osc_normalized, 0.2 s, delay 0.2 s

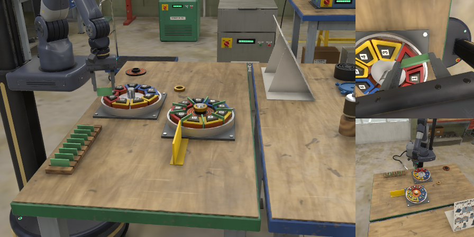R 325 -193 109, 0 -1 -100, -96 -27 1, 57. Base. Camera 813 -1547 641, -14 89 -43, 99 14 -3

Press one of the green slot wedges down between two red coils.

[0.000, 0.059, -0.018, -0.001, -0.001, 0.029, 0.12, 0.000, 0.000, 0.000]
